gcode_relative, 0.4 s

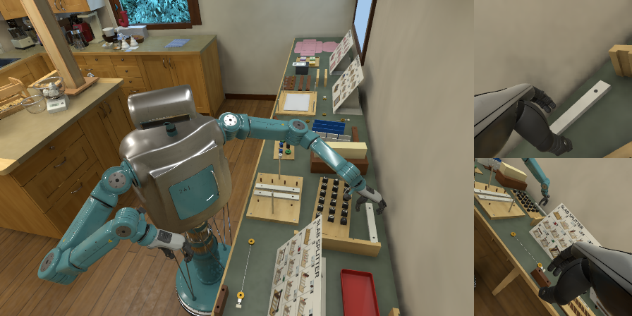R 337 -188 1101, 0 1 -100, 65 76 1, 34, tips 15 22 125, 21 71 126, 4 72 125. L 562 577 919, 2 2 -100, -79 -62 -3, 66, tips 15 -6 125, 21 -87 126, 4 -87 126. Base. Camera 884 -272 1893, -65 42 -63, 60 79 -9

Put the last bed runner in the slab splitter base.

T1 G91 G1 X0.0 Y0.0 Z0.0 A0.0 B0.0 C0.0 S34.7
T2 G91 G1 X2.6 Y2.1 Z-22.2
